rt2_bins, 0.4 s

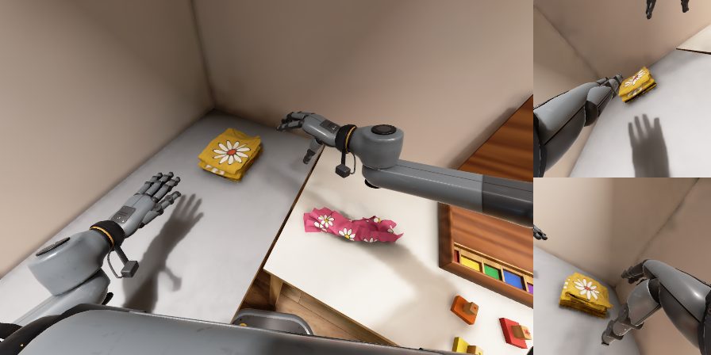R 561 -25 993, 32 47 -82, 52 64 57, 96, tips 17 -13 122, 29 106 124, 6 107 125, -18 107 121. L 361 313 883, 40 -7 -91, -90 13 -41, 28, tips 59 -103 74, 33 -143 96, 6 -153 101, -22 -145 97. Base. Camera 126 8 1372, 62 7 -78, 11 -99 0

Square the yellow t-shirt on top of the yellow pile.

1 128 128 128 128 128 128 0 128 128 128 128 128 128 128 128 128 128 128 128 128 128 128 128 128 128 180 128 128 128 128 128 128 128 128 128 128 128 128 128 128 128
